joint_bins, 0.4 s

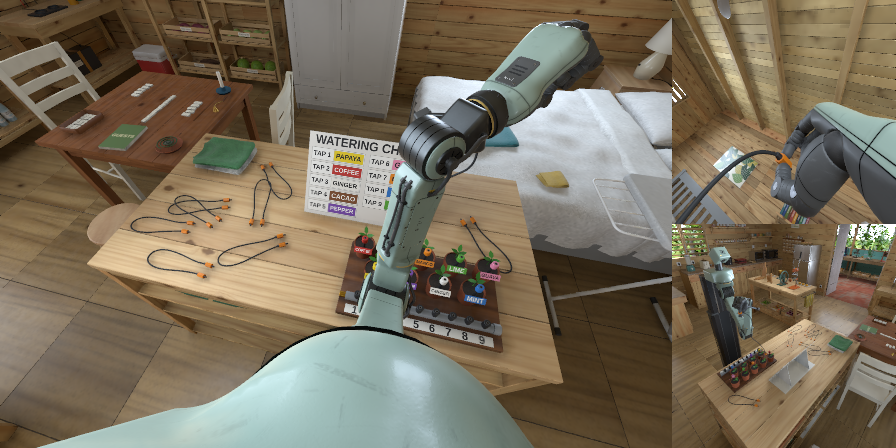R joints 5 36 135 -47 -65 0, 616 -219 1438, 56 -77 -31, 28 -17 94, 1, tips 22 41 129, 24 68 131, 8 54 76, -13 52 67. Torso joints 655. Base. Camera 103 18 1628, 59 15 -79, 25 -97 0

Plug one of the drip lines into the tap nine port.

157 125 118 130 138 137 0 127 124 130 127 131 130 128 128 128 128 128 128 128 128 128 128
